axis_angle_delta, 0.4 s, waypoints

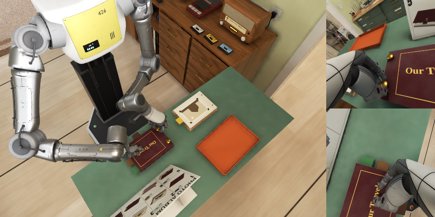R 515 -112 55, 24 67 -70, -23 -66 -71, 11, tips 15 31 134, 16 69 136, 7 47 80, -11 44 72. L 471 41 52, 0 0 -100, -79 -61 0, 13, tips 16 -35 134, 26 -64 135, 7 -64 135, -11 -45 66. Base. Camera 851 -246 1108, -38 32 -87, 63 78 1

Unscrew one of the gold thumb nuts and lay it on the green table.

right position: -0.2 -0.2 -0.7; rotation: -0.48 0.86 -0.20 0.6; gripper: 2.5; thumb: 0.0 0.0 0.0; index: -0.7 2.8 0.1; middle: 0.0 0.0 0.0; ring: 0.0 0.0 0.0
left position: 0.0 0.0 0.0; gripper: 1.2; thumb: 0.0 -0.1 -0.1; index: 0.0 0.0 0.0; middle: 0.0 0.0 0.0; ring: 0.0 0.0 0.0
base: 0.0 0.0 0.0
